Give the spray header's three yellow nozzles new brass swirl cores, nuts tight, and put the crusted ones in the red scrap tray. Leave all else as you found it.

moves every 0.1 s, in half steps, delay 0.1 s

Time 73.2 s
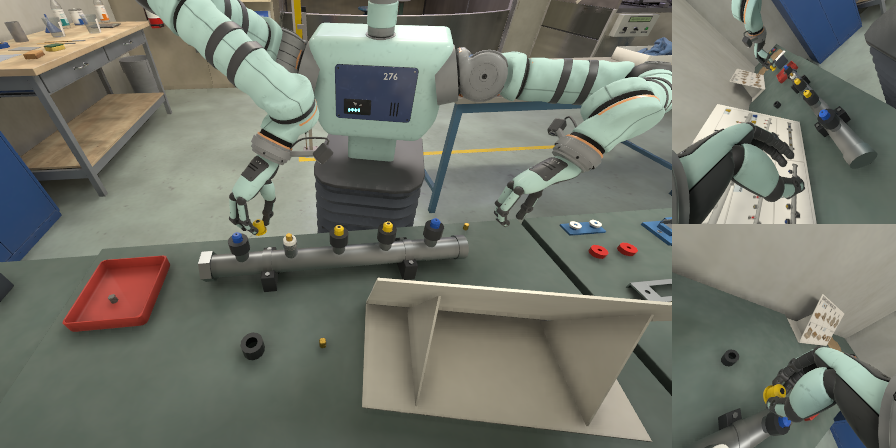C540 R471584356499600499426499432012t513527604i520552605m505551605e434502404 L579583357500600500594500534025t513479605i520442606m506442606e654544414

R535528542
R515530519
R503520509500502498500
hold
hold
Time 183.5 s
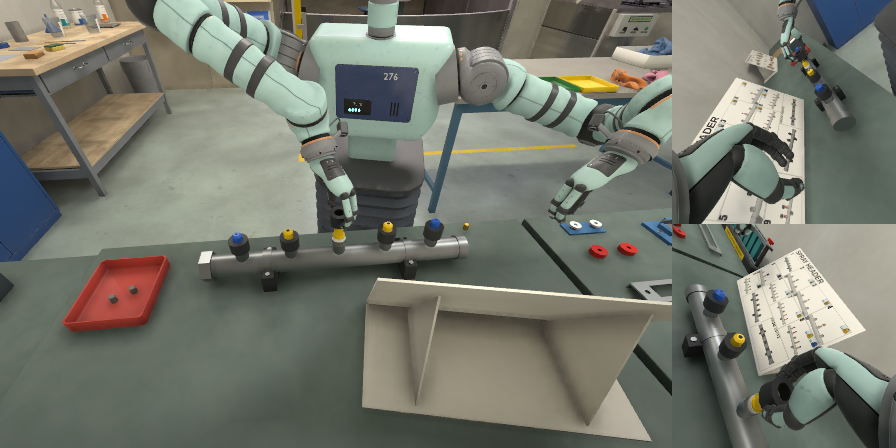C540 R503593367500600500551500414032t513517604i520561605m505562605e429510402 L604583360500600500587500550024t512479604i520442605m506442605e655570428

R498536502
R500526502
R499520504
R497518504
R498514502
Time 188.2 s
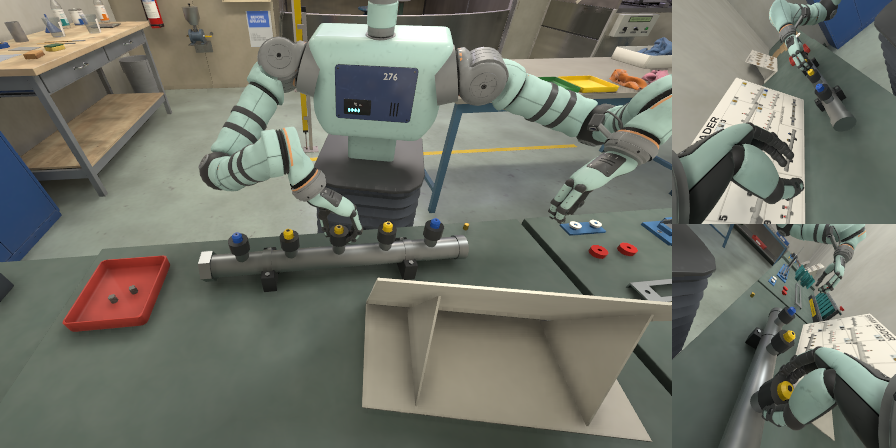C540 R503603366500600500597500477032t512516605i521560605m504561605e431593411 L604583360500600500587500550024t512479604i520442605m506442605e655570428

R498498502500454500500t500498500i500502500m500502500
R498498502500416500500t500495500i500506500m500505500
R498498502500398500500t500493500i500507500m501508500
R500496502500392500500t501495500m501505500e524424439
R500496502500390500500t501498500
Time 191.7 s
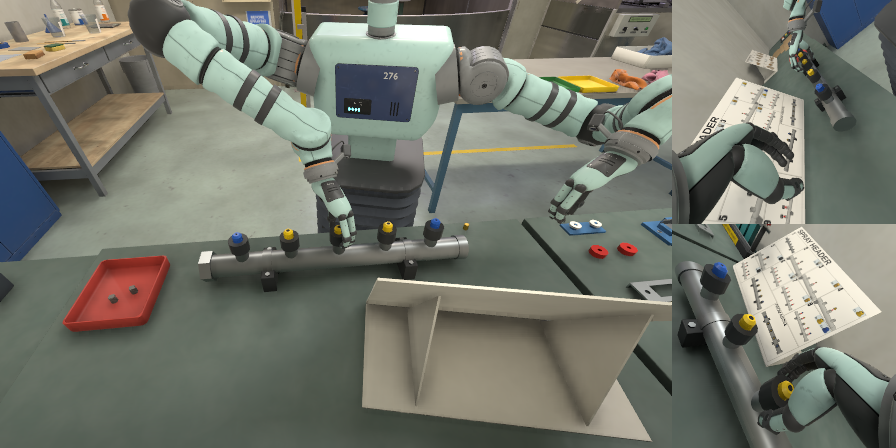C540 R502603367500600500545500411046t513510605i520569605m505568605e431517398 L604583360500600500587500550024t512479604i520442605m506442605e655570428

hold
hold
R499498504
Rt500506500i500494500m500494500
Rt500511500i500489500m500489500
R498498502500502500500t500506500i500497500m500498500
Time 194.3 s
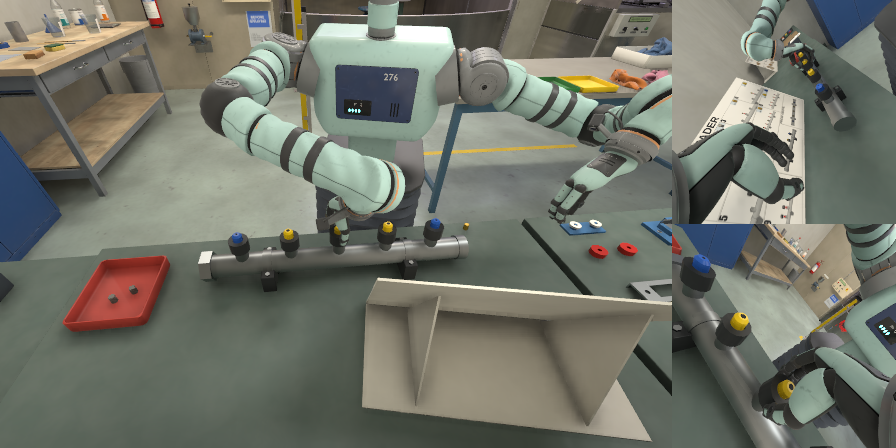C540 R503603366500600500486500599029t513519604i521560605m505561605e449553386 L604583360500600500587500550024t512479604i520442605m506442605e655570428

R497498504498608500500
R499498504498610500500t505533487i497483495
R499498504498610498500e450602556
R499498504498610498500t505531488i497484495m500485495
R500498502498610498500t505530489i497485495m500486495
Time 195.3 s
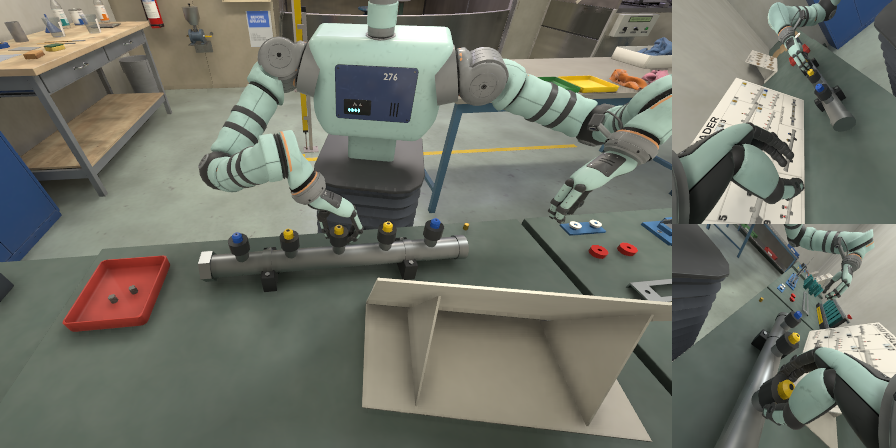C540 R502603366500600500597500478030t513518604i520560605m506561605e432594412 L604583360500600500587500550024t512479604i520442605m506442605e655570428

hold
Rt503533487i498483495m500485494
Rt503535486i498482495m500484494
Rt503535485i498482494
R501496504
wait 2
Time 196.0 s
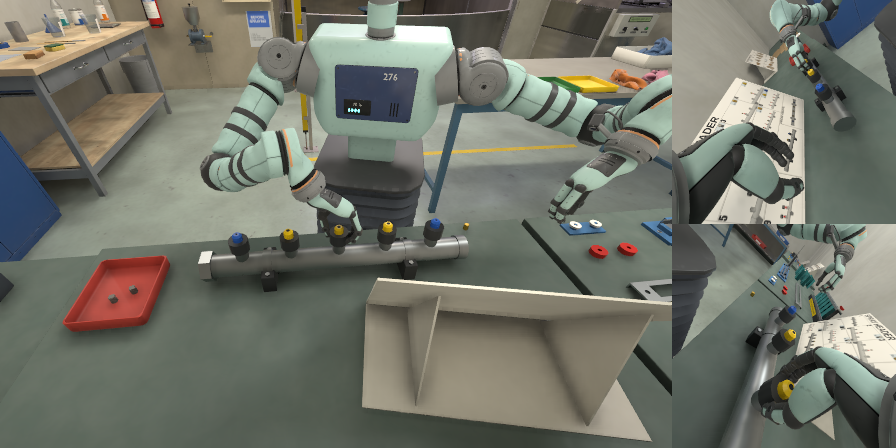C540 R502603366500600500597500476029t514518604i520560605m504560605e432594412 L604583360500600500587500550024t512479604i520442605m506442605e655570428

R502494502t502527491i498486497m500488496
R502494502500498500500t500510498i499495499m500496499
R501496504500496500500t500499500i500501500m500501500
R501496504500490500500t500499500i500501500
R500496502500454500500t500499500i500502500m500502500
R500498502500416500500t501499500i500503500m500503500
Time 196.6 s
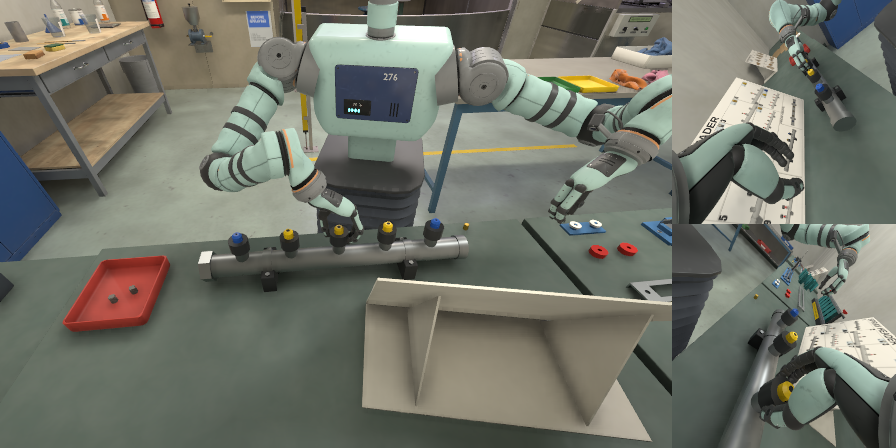C540 R503603367500600500600500492034t514515605i520561605m504562605e431591409 L604583360500600500587500550024t512479604i520442605m506442605e655570428

R500496500500398500500t500495499i500506500m500506500
R498496500500392500500t499493499i500507500m501507500e525422437
R498496502500390500500t498494499i500505500m501504500
R500496502500390500500t498498500m501502500
R500496502500390500500
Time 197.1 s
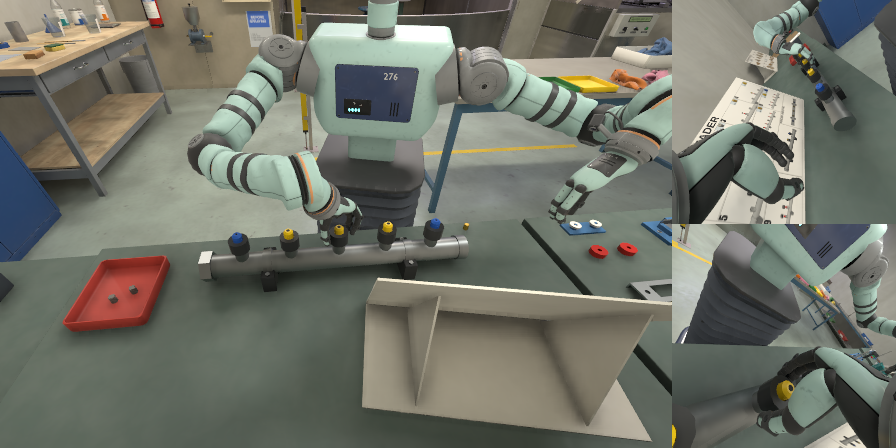C540 R503603367500600500559500581048t513508604i520569605m505568605e438569393 L604583360500600500587500550024t512479604i520442605m506442605e655570428

R498496502498390500500t500502500
R498496502498390500500t500502500
R498496502498390502500
R499496504500390502500e568424483
R499496504500390500500
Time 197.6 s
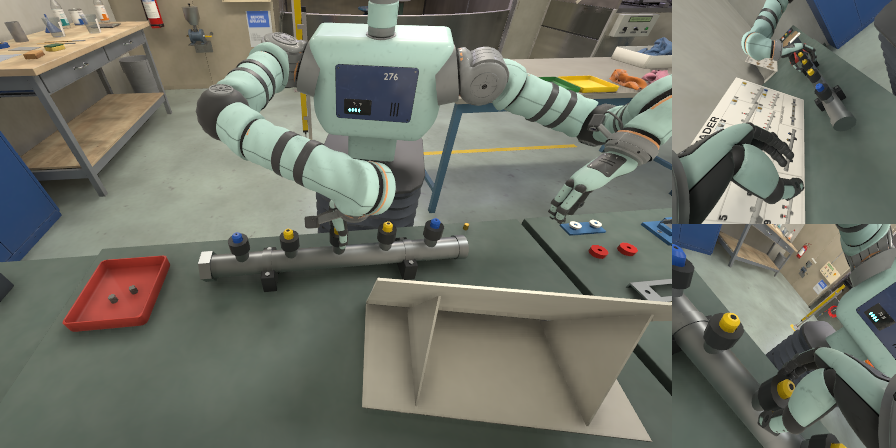C540 R503603366500600500460500592046t513510604i520569605m505568605e456544384 L604583360500600500587500550024t512479604i520442605m506442605e655570428

R500496502500390500500
R498496502498390500500
R499496504498390500500
R499496504500390500500e513456506
R497498504500392502500
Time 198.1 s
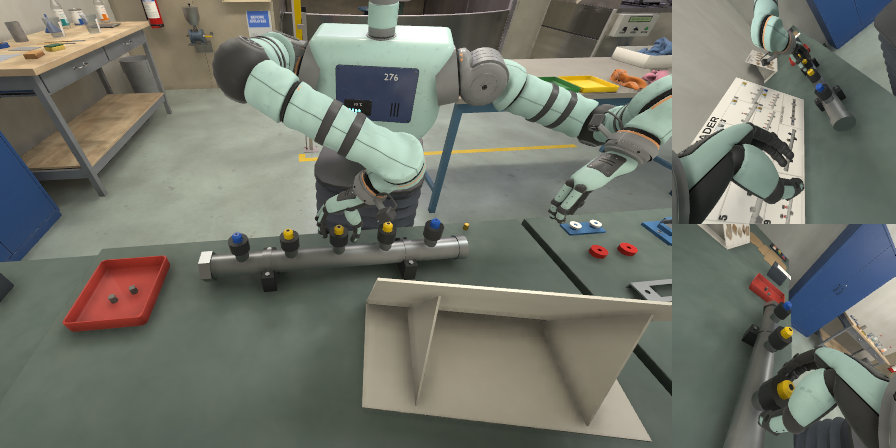C540 R503603366500600500401500511046t513510604i520569605m505568605e464528385 L604583360500600500587500550024t512479604i520442605m506442605e655570428

R497498504500392500500
R500496502500392500500
R500496502500392500500e460474511
R499496504500392500500
R497498504500392498500
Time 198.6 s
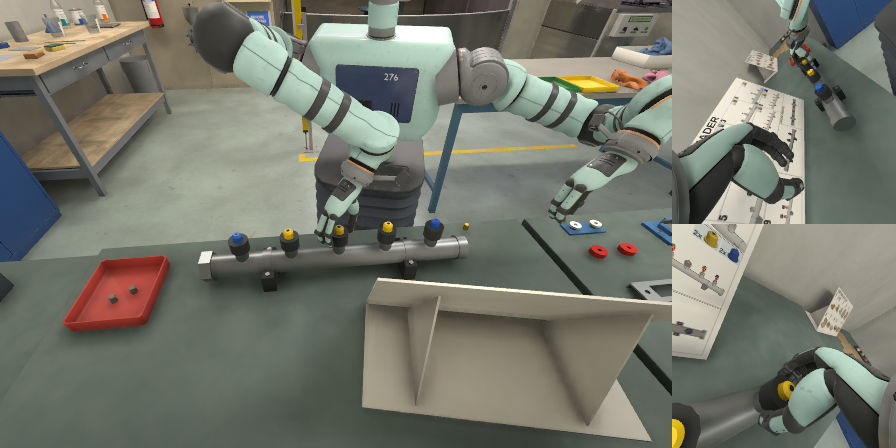C540 R503603366499600500440500420046t513510604i520569605m505568605e455519388 L604583360500600500587500550024t512479604i520442605m506442605e655570428

R498496502500392498500
R498496502500400498500
R497496504500438498500
hold
R500498500
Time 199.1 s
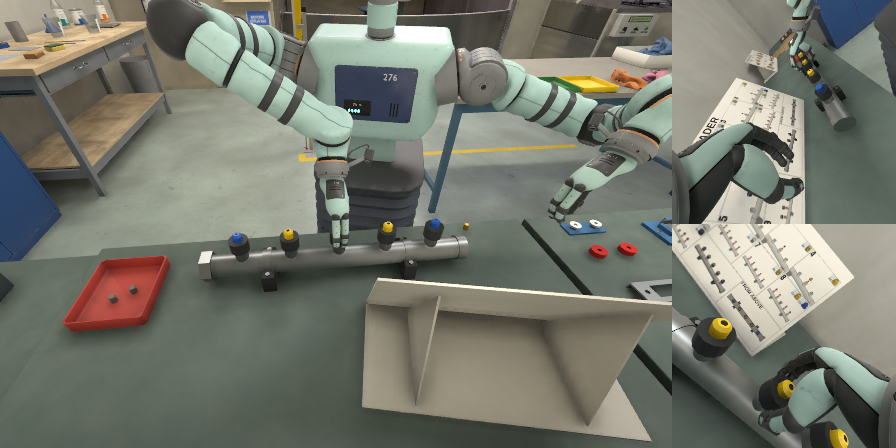C540 R503603367500600500506500400046t513510604i520569605m505568605e439517393 L604583360500600500587500550024t512479604i520442605m506442605e655570428

hold
hold
R498498502498500500500
Rt500506500i500494500m500495500
R498498502500502500500t500512500i500489500m500489500
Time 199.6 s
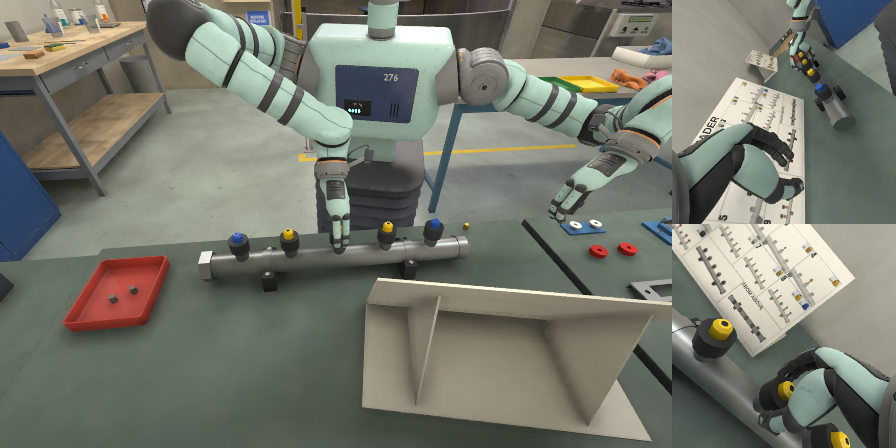C540 R503603367500600500505500400044t513511604i520568605m505568605e439517393 L604583360500600500587500550024t512479604i520442605m506442605e655570428

R498496502500504500500t500505500i500498500m500498500
R498496502500504500500t501519497i499492499m500492498
R500498502500526500500t503534488i498484496m500485494
R500498502500566500500t505544478i498477493m499478491
R500498500500596500500t506542478 L500498502
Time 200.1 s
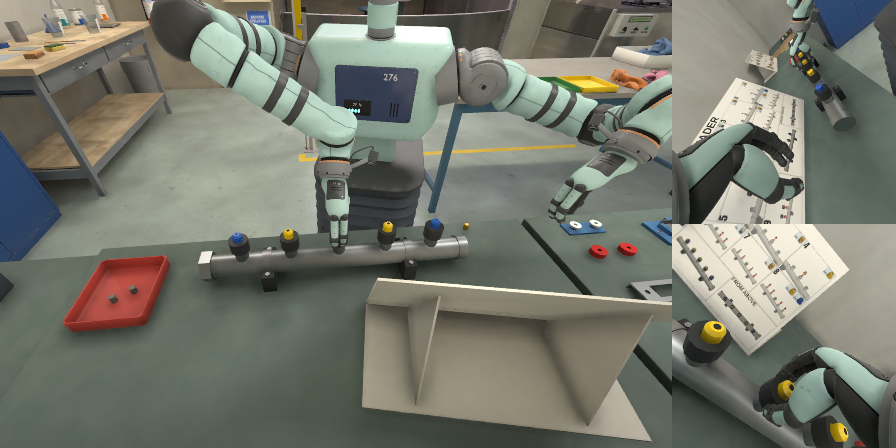C540 R503603367500600500481500402030t512519604i520562605m505561605e445517391 L604583360500600500587500550024t512479604i520442605m506442605e655570428

R500498500500608500500t507544476i498475491m499476490
R498496500500610500500m500477490
R498498502500610500500e556532483
R498498502498612502500t507540479i495479493m499478491
R498498502498612502500t508536484i495483495m498481494
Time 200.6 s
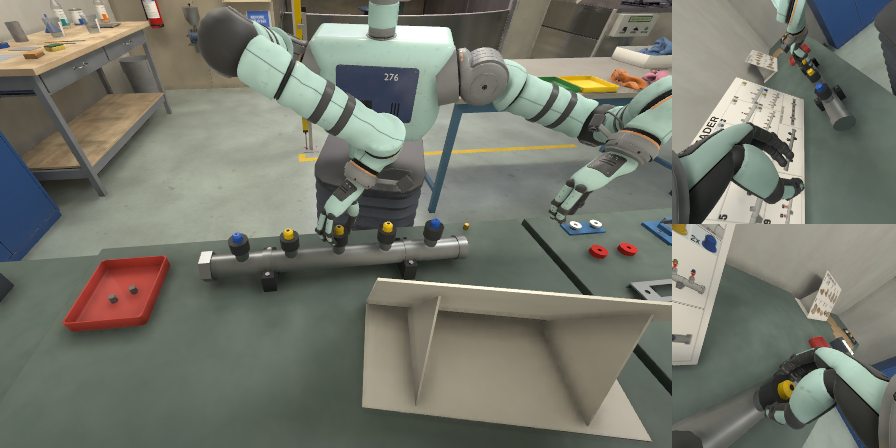C540 R503603366500600500406500466028t510519604i523560605m506561605e462523386 L604583360500600500587500550024t512479604i520442605m506442605e655570428

R497498504500610500500t508531488i495485496m498484495e518548489
R497498504500610498500t507528490i497486496m500486495
R497498504498610500500t505525491i497487496m500487495
R497498504500608500500t503524492i498487497m500488496
R498498502500608500500t502527491i498486497m500487496
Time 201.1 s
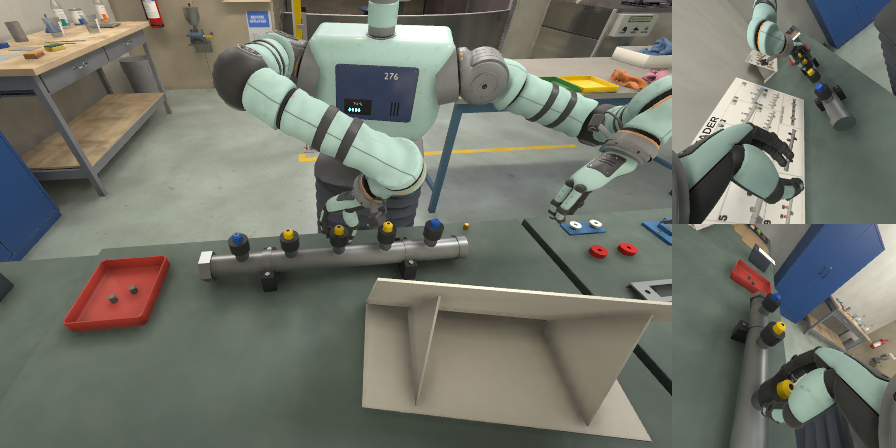C540 R503603366500600500424500565030t515519604i520562605m505561605e461536384 L604583360500600500587500550024t512479604i520442605m506442605e655570428

R497498504500608500500t502531488i498483495m500486495e453572502
R499498504498608500500t502534486i497481495m500483494
R497498504498610498500t502535485i497481494
R499498504500610498500
R499498504500610500500
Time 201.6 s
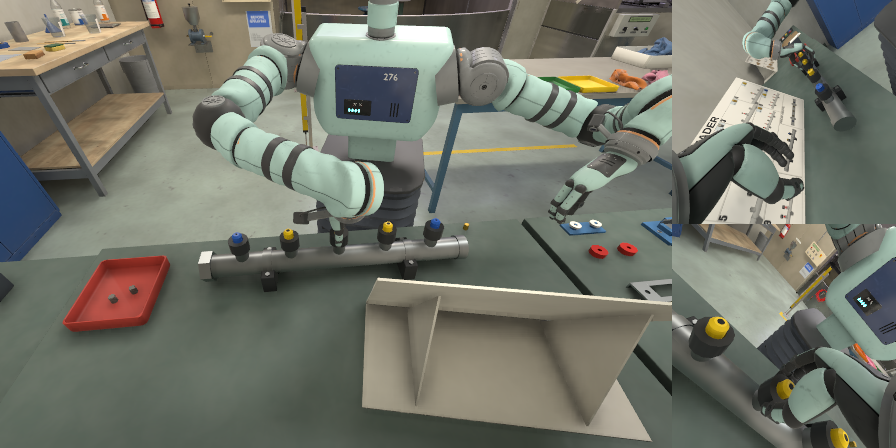C540 R503603366500600500518500598029t515519604i521561605m504560605e445558387 L604583360500600500587500550024t512479604i520442605m506442605e655570428

R499498504500608500500e443600547
R501498504500608498500t502534486i497483495m500485494
R501498504498610498500t502533487
R501498504498610500500t501532488i497484496m501486495
R501498504498608500500e485582564
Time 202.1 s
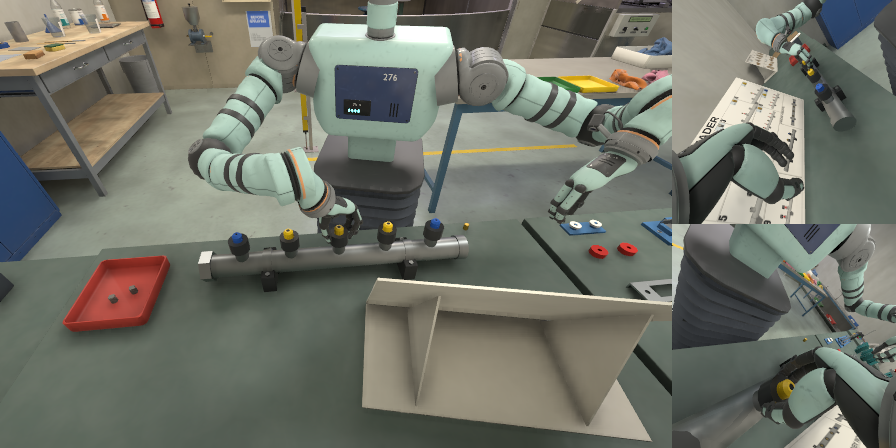C540 R502603366499600500594501534029t514518605i520561605m504560605e432583403 L604583360500600500587500550024t512479604i520442605m506442605e655570428

R501498504498608498500t501531488i498485496m501487495
R502498502498584498500t502530489
R502496502498540498500i498485496
R502496502498510500500t504529489
Rt504529490
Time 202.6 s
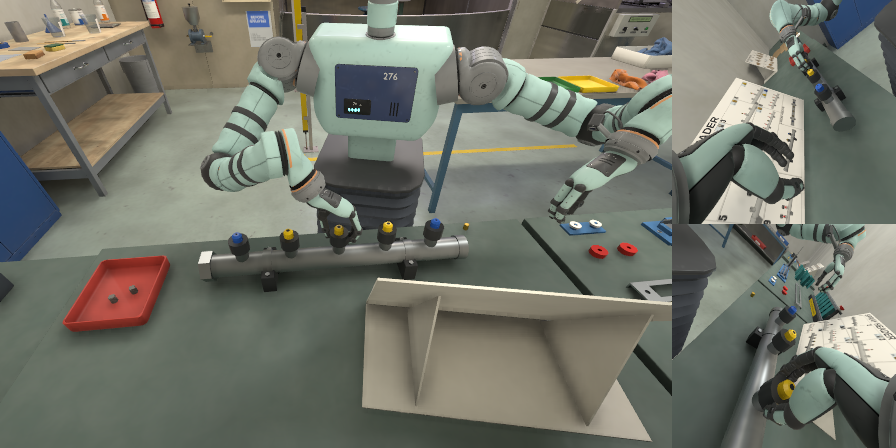C540 R502603367500600500597500476030t511519604i520561605m505561605e432594412 L604583360500600500587500550024t512479604i520442605m506442605e655570428

hold
R502496502t502515496i499493498m500493498
R502496502500498500500t500501500i500501500m500500501
R502498502500496500500t500499500m500501500
Rt500499500i500502500m500502500
R500498502498476500500t500499499i500502500m500503499
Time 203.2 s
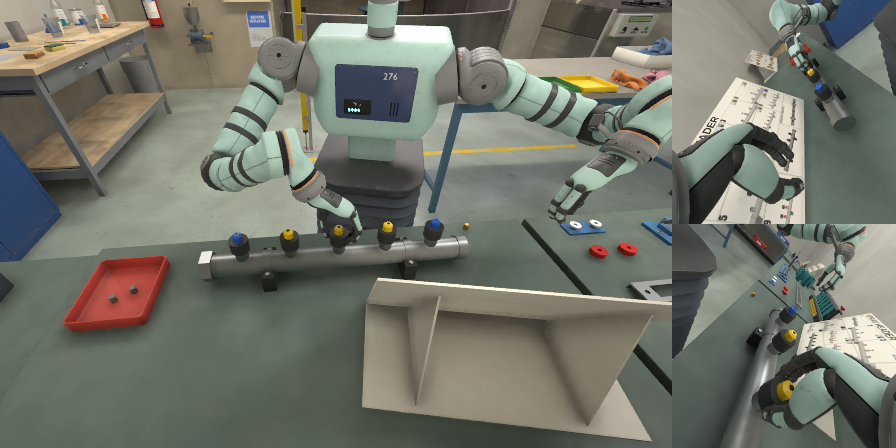C540 R503603367500600501597500477034t512515605i520562605m505562606e432593412 L604583360500600500587500550024t512479604i520442605m506442605e655570428

R500498502500438500500i500503500m500503500
R498498502500410500500t500492499i500508500m500508500
R498496500500400500500t501492500i500506500m500506500
R500496500500398500500t501494500i500503500m500503500e526424440
R500496502500398500500t501499501
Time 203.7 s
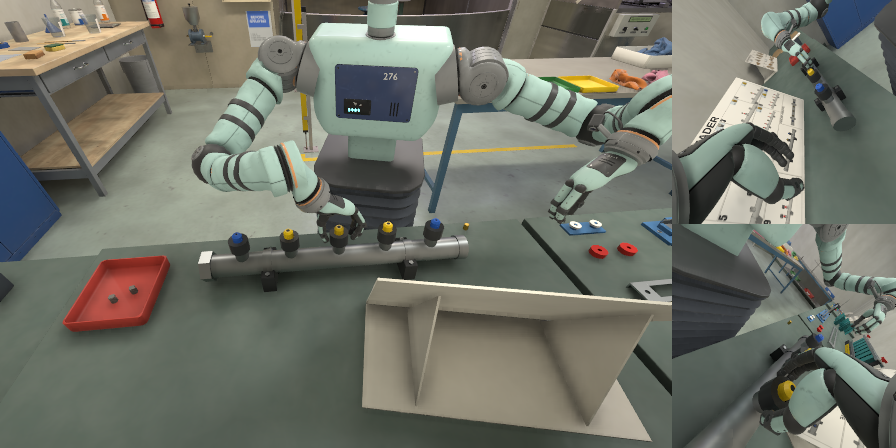C540 R503604366500600500589500545048t512508604i520569605m505569605e434578399 L604583360500600500587500550024t512479604i520442605m506442605e655570428

R499496504500398500500t500502500
R497496504498398500500
R498496502498398500500t500502500
R498496502500398500500
R500494502500398500500
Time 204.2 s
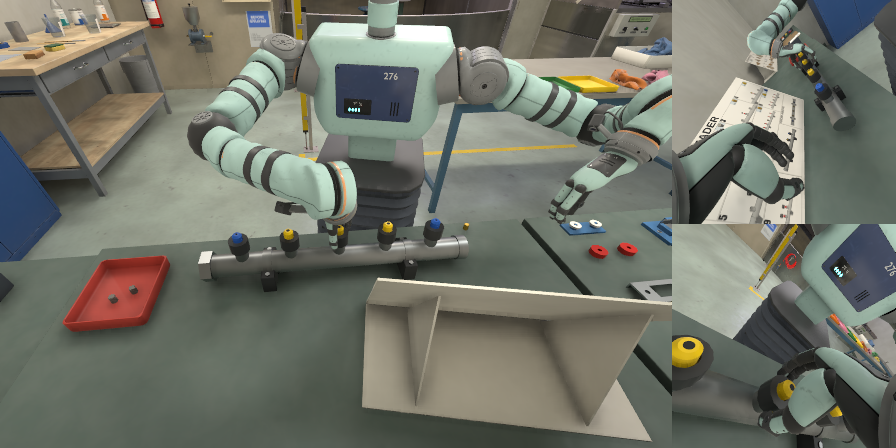C540 R503604367500600500513500599046t513510604i520568605m505568605e448554386 L604583360500600500587500550024t512479604i520442605m506442605e655570428

R500494502498398500500e566428481
R500496502498396500500
R497498504498396502500
R497498504498398502500
R499496504500398500500
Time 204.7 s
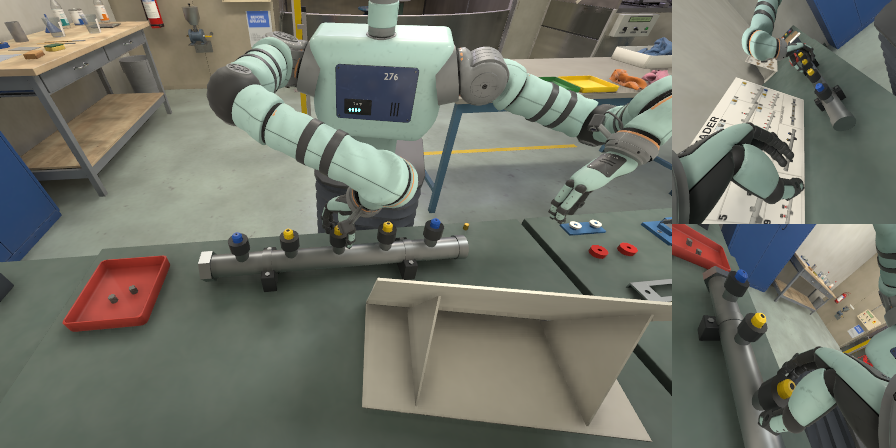C540 R503604366500600500425500566046t513510604i520568605m505568605e462535384 L604583360500600500587500550024t512479604i520442605m506442605e655570428

R500496502500398500500e517456505
R500496502500398500500
R499496504500398500500
R497496504500398500500e480466509
R498498502500400500500
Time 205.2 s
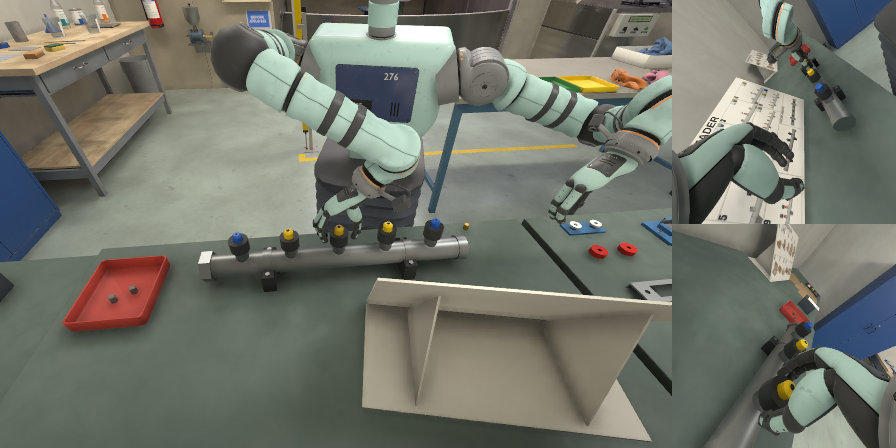C540 R503603366500600500403500475046t513510604i520568605m505568605e462523386 L604583360500600500587500550024t512479604i520442605m506442605e655570428

R500498502500400500500
R499496504500400500500
R499496504500400500500e434486517
R497496504500400498500
R498498502500398498500
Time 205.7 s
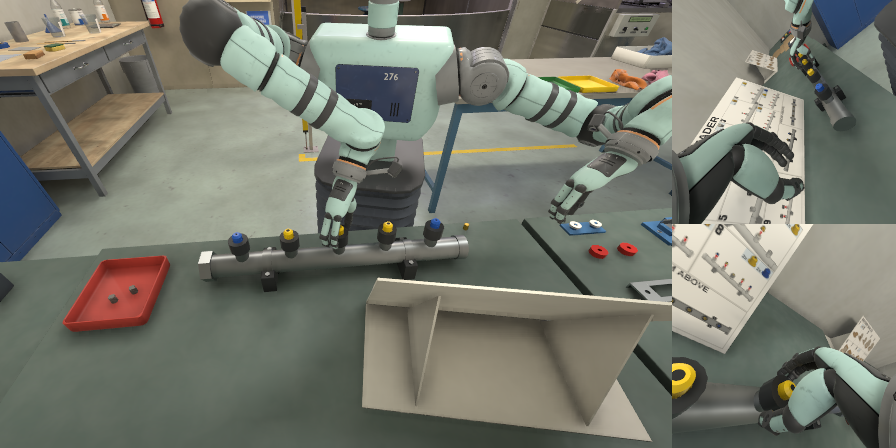C540 R503603367499600500466500406046t513510604i520568605m505568605e447518390 L604583360500600500587500550024t512479604i520442605m506442605e655570428

R498498502500422498500
R496498501500464498500
hold
hold
hold
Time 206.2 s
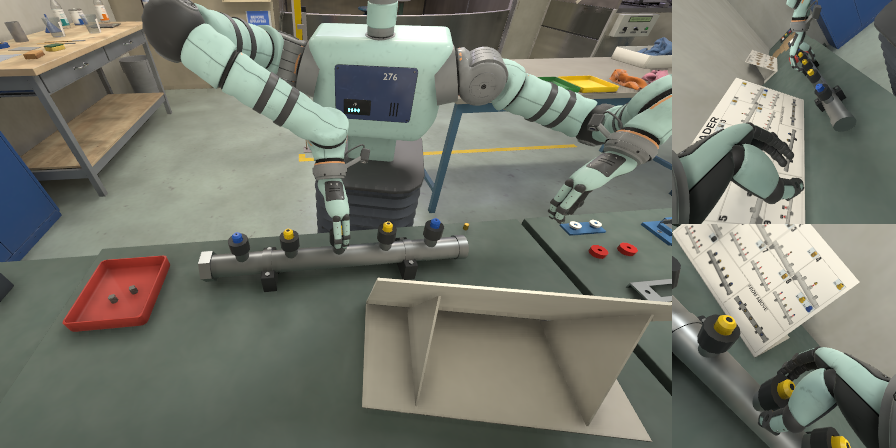C540 R503603367500600500511500401046t513510604i520568605m505568605e438518394 L604583360500600500587500550024t512479604i520442605m506442605e655570428

hold
hold
R496498501
hold
hold
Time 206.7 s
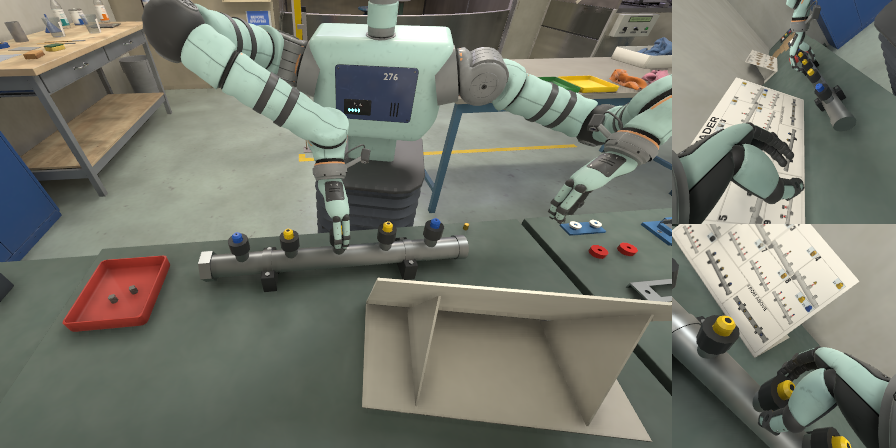C540 R502603366500600500511500401046t513510604i520568605m505568605e437518394 L604583360500600500587500550024t512479604i520442605m506442605e655570428

hold
Rt500506500i500494500m500494500
R499498504500502500500t500511500i500489500m500489500
R497498504500504500500t500512500i500488500m500488500
R498498502498510500500t500511500i500488500m500488500
R500498502500544500500t500505499i499497499m500497498
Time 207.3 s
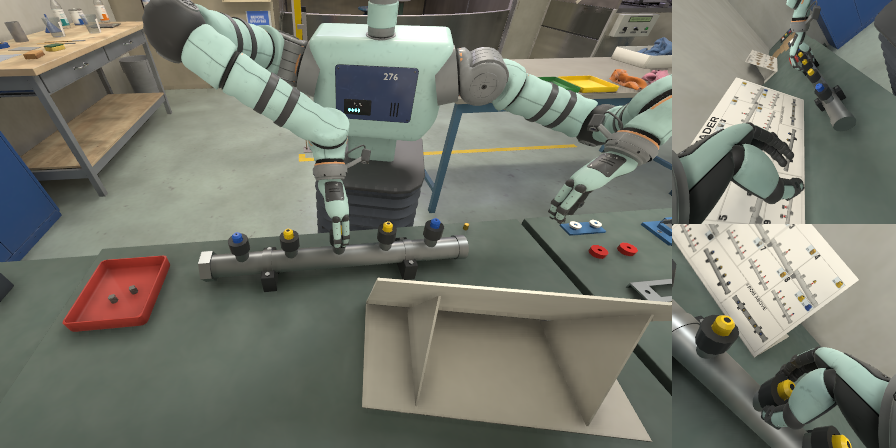C540 R502604366500600500508500400032t513516605i521561606m506561606e438518393 L604583360500600500587500550024t512479604i520442605m506442605e655570428

R500498502500580500500t502518495i498493497m499492496
R497500504500596500500t504531489i497488495m499487493
R497498504500602502500t504533488i498485496m499485494
R498496502500606502500t504534487i498483495m499483493
R498496502498606500500m499483494
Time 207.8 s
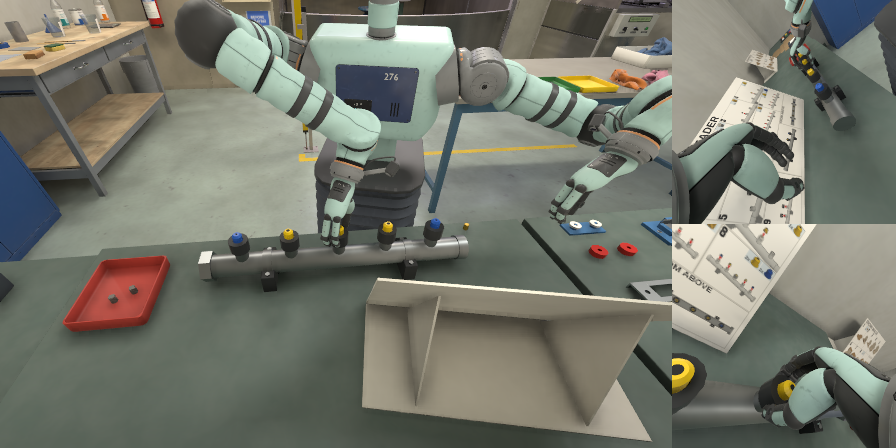C540 R503604366500600501435500424030t513518604i521560605m505560605e457520387 L604583360500600500587500550024t512479604i520442605m506442605e655570428

R498496502498604500500t504533487
R497496504500602500500e528538489
R497498504500602500500
R498498502500604500500
R497496504500602500500
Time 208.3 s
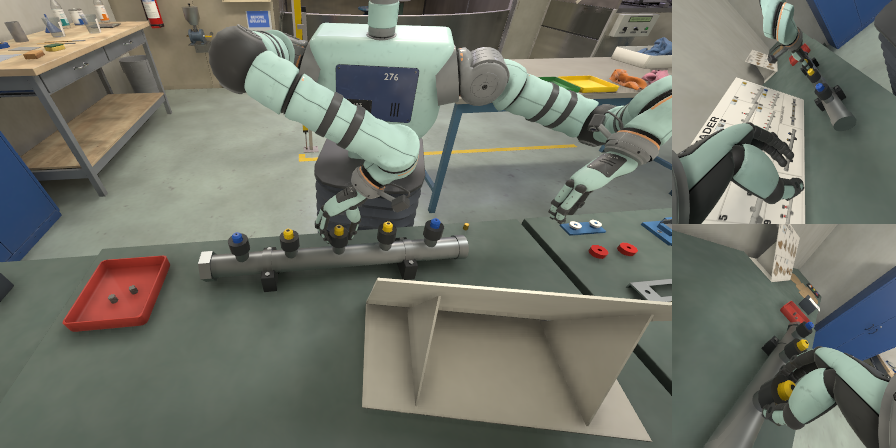C540 R502604366500600500401500514029t513518604i521559605m504560605e464530384 L604583360500600500587500550024t512479604i520442605m506442605e655570428

R497496504500602500500e483552495
R498498502500602500500
R498498502498602500500
R497498504498604500500
R497498504500604500500
